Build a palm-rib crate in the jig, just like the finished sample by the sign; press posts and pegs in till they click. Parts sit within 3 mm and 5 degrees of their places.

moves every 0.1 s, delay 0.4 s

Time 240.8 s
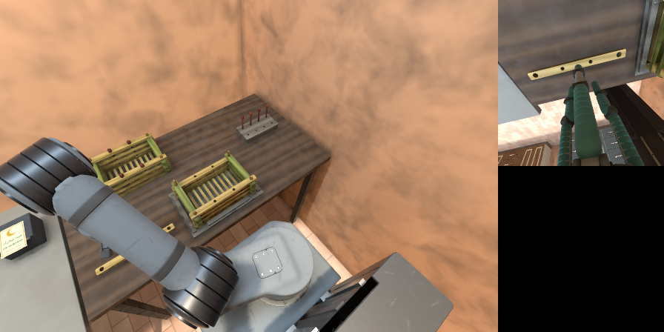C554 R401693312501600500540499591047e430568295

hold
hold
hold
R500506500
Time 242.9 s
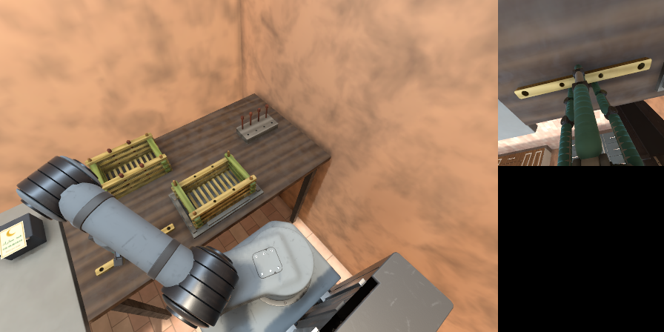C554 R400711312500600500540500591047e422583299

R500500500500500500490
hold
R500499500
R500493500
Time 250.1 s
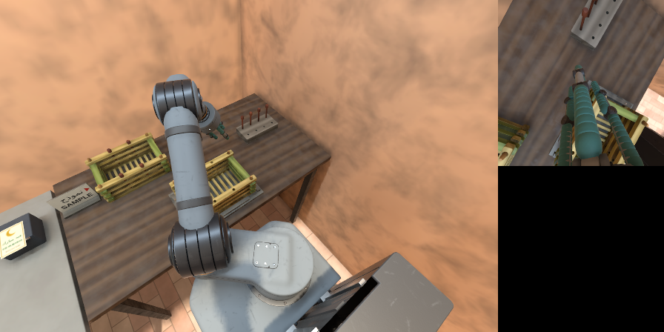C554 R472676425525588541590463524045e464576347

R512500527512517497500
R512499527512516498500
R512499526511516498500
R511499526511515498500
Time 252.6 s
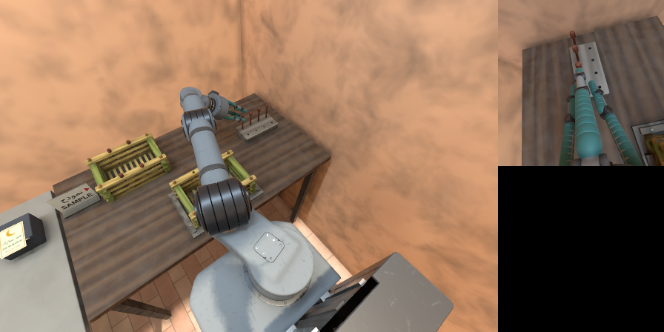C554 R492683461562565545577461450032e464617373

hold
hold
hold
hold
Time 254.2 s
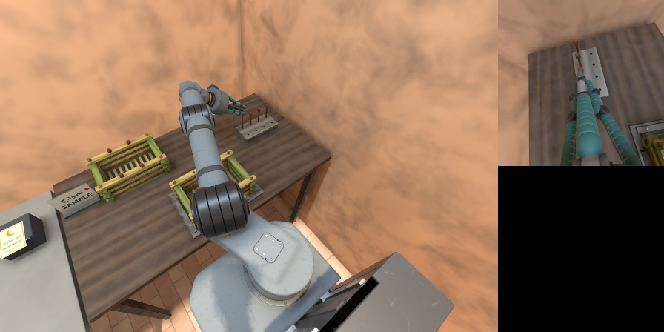C554 R492673461561564546578462450018e464612372

R490482454500505499500
R489495447500506499500
R489501446500506499500
R490502446499506499500
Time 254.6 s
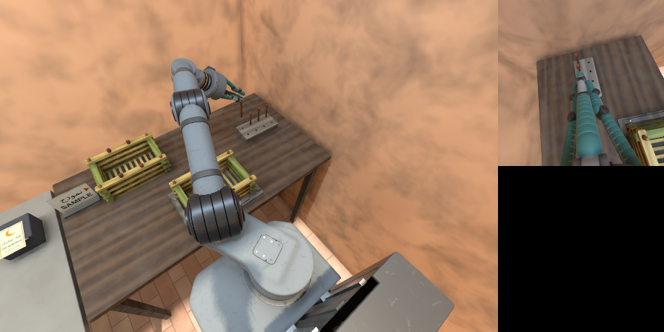C554 R491653456561565545578462450018e463597367

R490502445499506500500
R489502445499506500500
R489502445499506500500
R489503445499506499500
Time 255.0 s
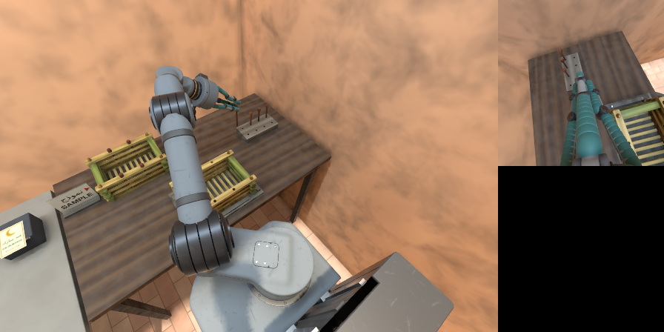C554 R487650434564565542574463445018e458587351

R489503445499507499500
R489502446499506500500
R489502446499506500500
R489502445499506500500
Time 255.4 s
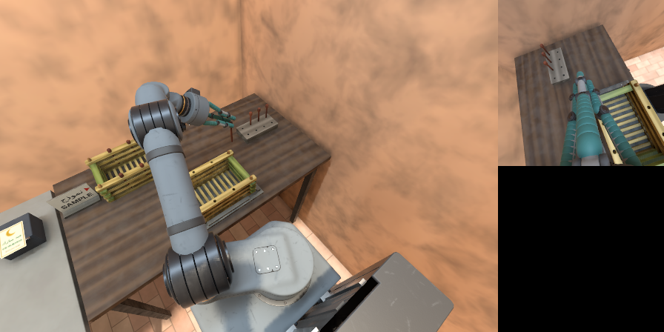C554 R482650411566565537571463440018e454581335

R489502445500506499500e494494468
R489503445500506499500e494495469
R488502445499506500500e494494471
R489502447499506500500e495493473
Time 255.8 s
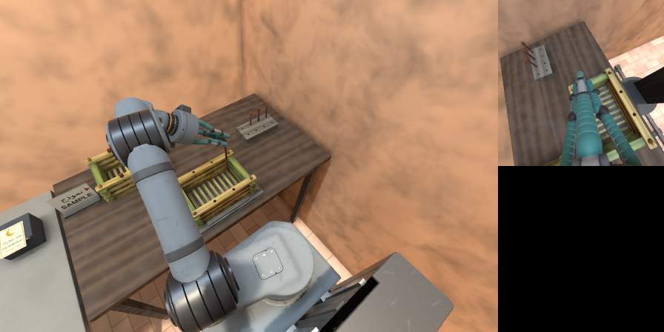C554 R478651388569565532566463435018e452575320

R489503449499506500500e495495475
R490503454500505500500
R493506468500504500500
R497509483
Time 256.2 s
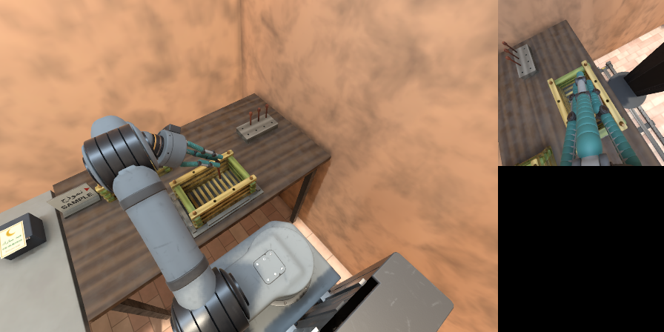C554 R473651365571565527561463430018e450572306

R499508494
Re496498504
hold
hold
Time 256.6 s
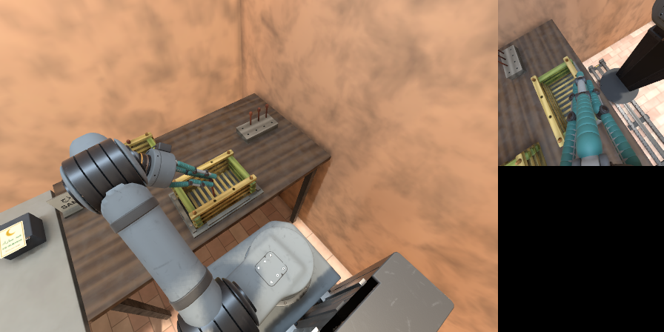C554 R470653349572565523557463427018e449570297

hold
hold
R500504500
R499507500500500499500
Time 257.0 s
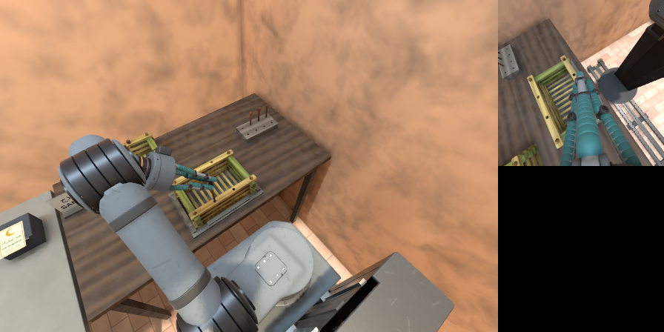C554 R470654348572565522557463427018e448570297

R499509500
R499511500
R500515500
R501519500
R501523500
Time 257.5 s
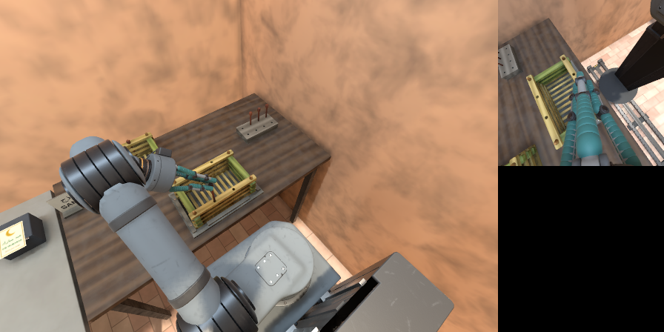C554 R469656348573565522556462426018e447571297

R500525500
R499526500
R499526500
R500525500
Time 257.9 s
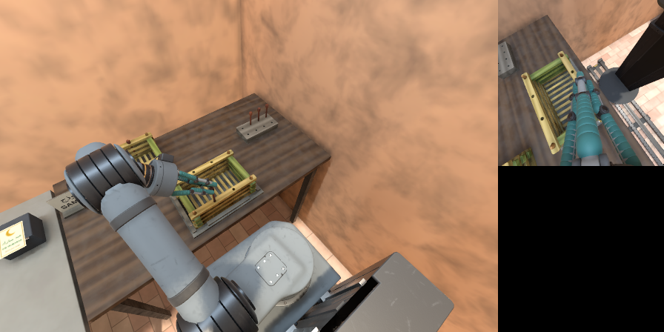C554 R469663348573564522556462426018e445575299

R500523500
R500519500
R500515500
R500513500
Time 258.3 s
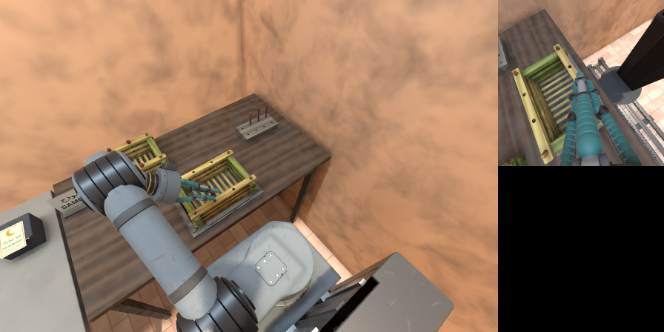C554 R469673348573564523556462426017e442582302

R500512500
R500508500
hold
hold
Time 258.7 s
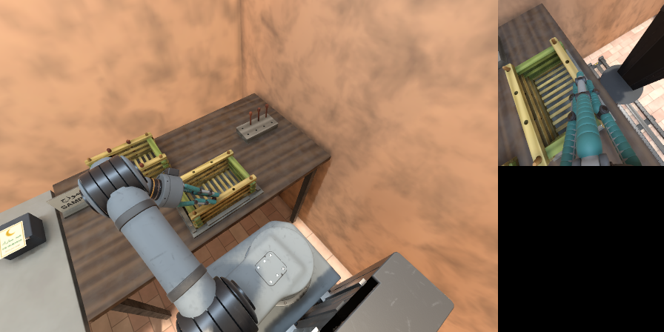C554 R469680348573564523556462426017e441587303

R500502500499500501528
R500501500
R500499500
R500498500
R500498500
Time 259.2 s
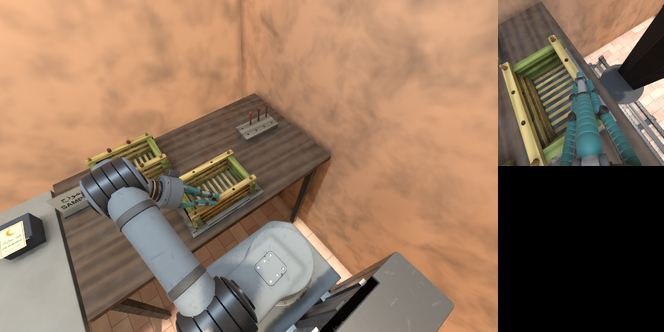C554 R469681348573564523556462426017e441589303

R500496500
R500490500
R501484503
R505482517500497500500
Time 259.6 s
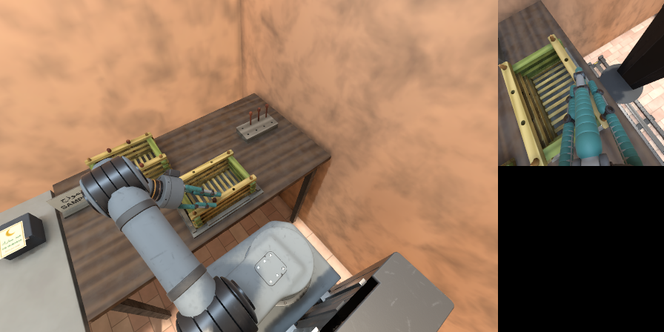C554 R469681348573565522556462427041e441588303

R509483532500494500500
R512490545500492500500
R512498550500491500500
R513501552500491499500
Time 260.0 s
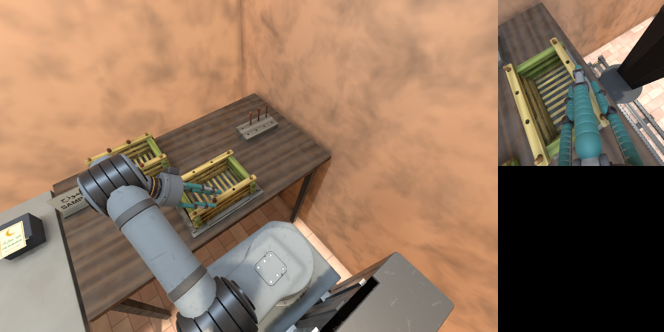C554 R469677348573565522556462427045e442585303

R513501552500491500500
R513501553500490500500
R513501553501490500500
R513501553501490500500
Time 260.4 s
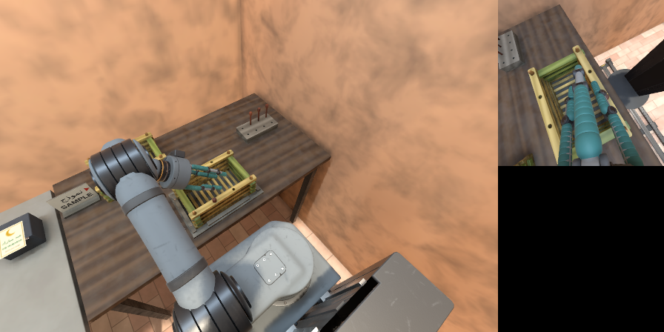C554 R474673365570565530564462433045e447583310

R513502553501490501500
R512502552500489501500
R512501552500489500500
R512501553501490500500
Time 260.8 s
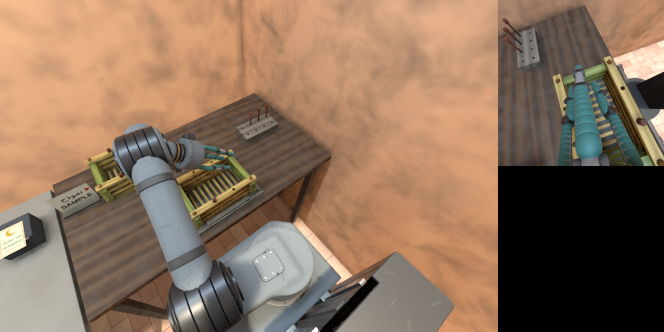C554 R479673388566565538572461442045e451585321

R512501553501490501500e515512523
R512501553500489501500
R512501553501489501500
R512501553501490501500
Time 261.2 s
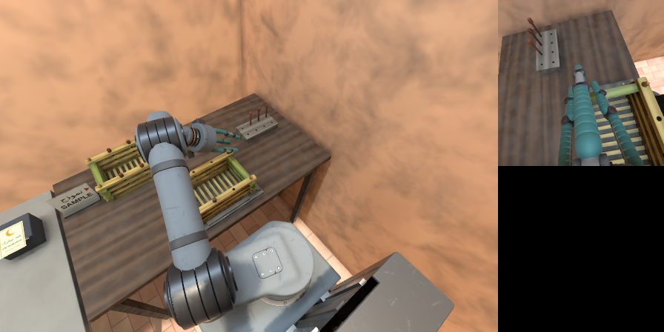C554 R485674410560565547579461453046e456588332

R511502552501490501500
R511501551501490501500
R511501548501490501500
R508501536500492500500
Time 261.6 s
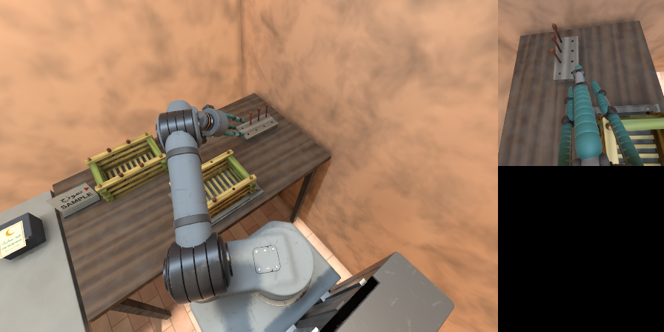C554 R491674433552565555585462464045e463593344

R504501523500494500500
R500499511
R499499503501499501500
hold
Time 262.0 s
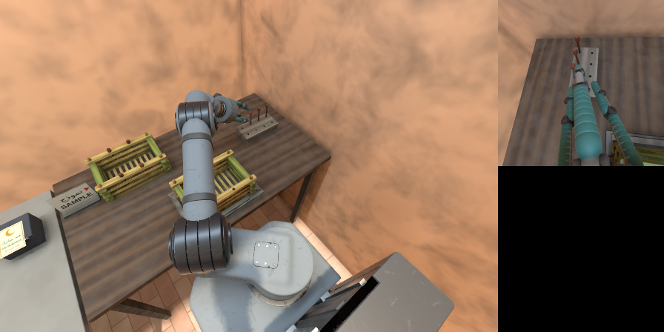C554 R496674454545565561589462476045e469597357

R500501500
hold
hold
hold
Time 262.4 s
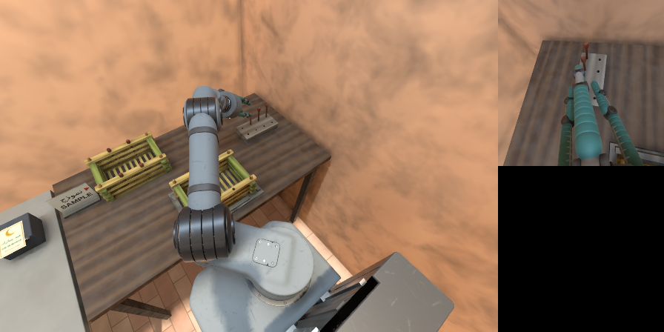C554 R497674460542566563590462480045e472598362

R502505504500500500487
R506510509
R510515514
R511516516
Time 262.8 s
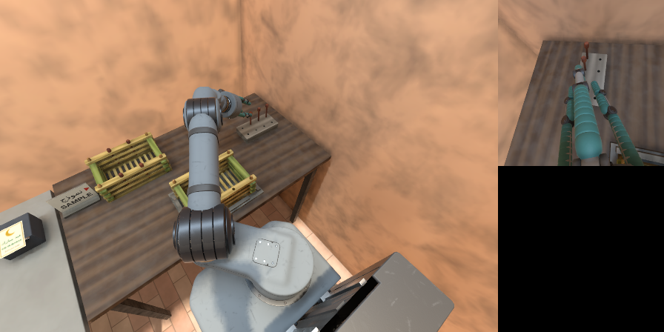C554 R497674460541565563590462480045e472598361

R509515514
R507511511
R504506506
hold
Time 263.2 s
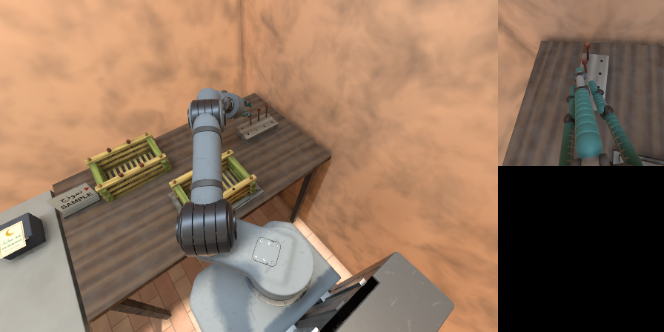C554 R500679464542566563590462480032e473602365

hold
hold
R500500500500500499468
hold
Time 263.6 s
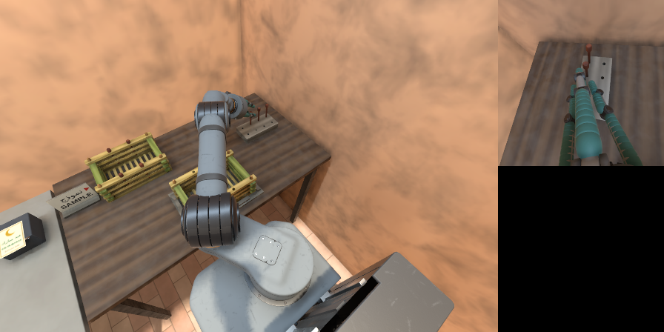C554 R503683468541566563590462480032e476607369

hold
hold
hold
hold
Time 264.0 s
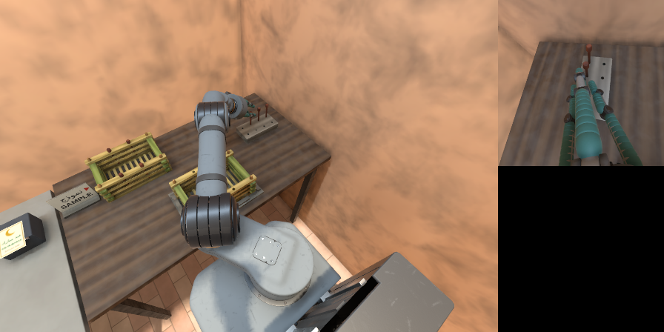C554 R503683468542565563590462480031e476607369

hold
hold
R500499500
R500491500
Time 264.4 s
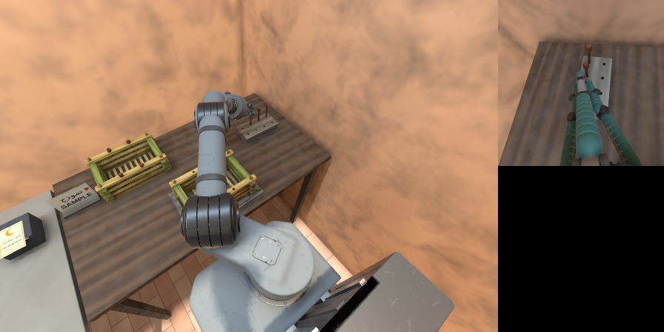C554 R503683468542565563590461480019e475607369

R500481500
R500465499
R500454496
R497454483500504501500
